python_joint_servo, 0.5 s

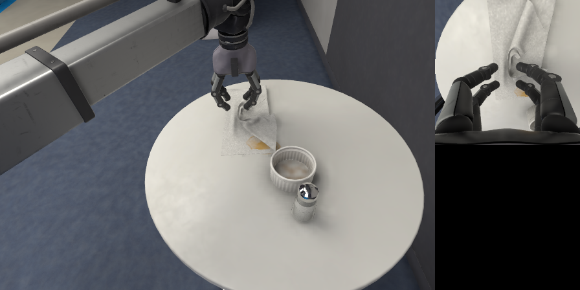R joints -50 208 203 0 -90 50, 623 680 60, 0 0 -100, 100 -1 0, 30, tips 18 -23 146, 18 23 146, -18 23 147, -18 -23 146. Torso joints 726. Camera 629 147 492, -9 67 -74, 99 2 -10
arm.servo_j([-0.871, 0.208, 0.203, 0.001, -1.574, 0.878])
arm.gripper.move(0.030)
arm.move_thumb(0.018, -0.023, 0.146)
arm.move_index(0.018, 0.023, 0.146)
arm.move_middle(-0.018, 0.023, 0.147)
arm.move_ring(-0.018, -0.023, 0.146)
torso.move(0.726)

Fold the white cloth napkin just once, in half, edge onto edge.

arm.servo_j([-0.835, 0.232, 0.227, 0.029, -1.570, 1.456])
arm.gripper.move(0.009)
arm.move_thumb(0.018, -0.010, 0.144)
arm.move_index(0.018, 0.007, 0.144)
arm.move_middle(-0.018, 0.006, 0.144)
arm.move_ring(-0.018, -0.008, 0.143)
torso.move(0.727)
